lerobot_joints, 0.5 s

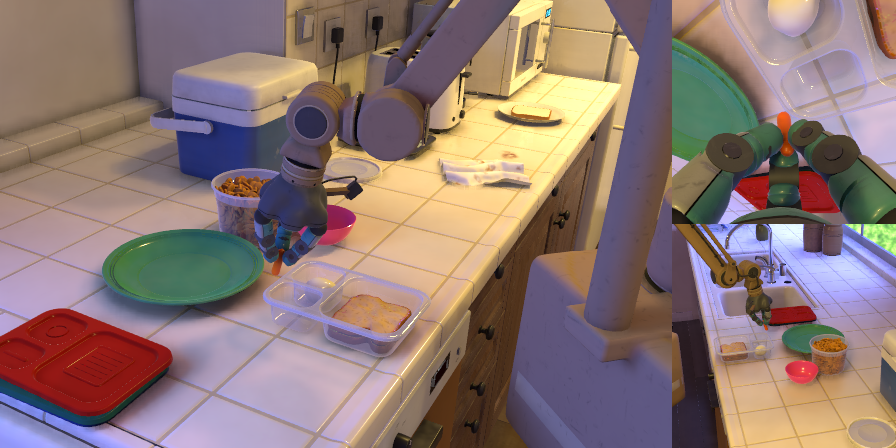R joints -60 41 147 -4 77 -104, 323 490 121, 16 17 -97, -96 27 -12, 8, tips 0 -12 119, 13 7 121, -13 8 121. Torso joints 255. Camera -606 720 602, 86 -29 -42, -30 -95 4
{"j1.pos": -60.5, "j2.pos": 40.6, "j3.pos": 146.6, "j4.pos": -3.6, "j5.pos": 77.0, "j6.pos": -104.3, "grip.pos": 6, "thumb_x.pos": 0.0, "thumb_y.pos": -12.4, "thumb_z.pos": 119.3, "index_x.pos": 12.9, "index_y.pos": 7.4, "index_z.pos": 121.3, "middle_x.pos": -13.3, "middle_y.pos": 7.7, "middle_z.pos": 121.4, "t1.pos": 255.0}

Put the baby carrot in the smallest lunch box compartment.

{"j1.pos": -61.5, "j2.pos": 41.0, "j3.pos": 152.5, "j4.pos": -4.3, "j5.pos": 75.8, "j6.pos": -103.2, "grip.pos": 0, "thumb_x.pos": 0.0, "thumb_y.pos": -11.9, "thumb_z.pos": 118.4, "index_x.pos": 9.1, "index_y.pos": 7.6, "index_z.pos": 119.7, "middle_x.pos": -9.3, "middle_y.pos": 6.7, "middle_z.pos": 119.4, "t1.pos": 255.0}
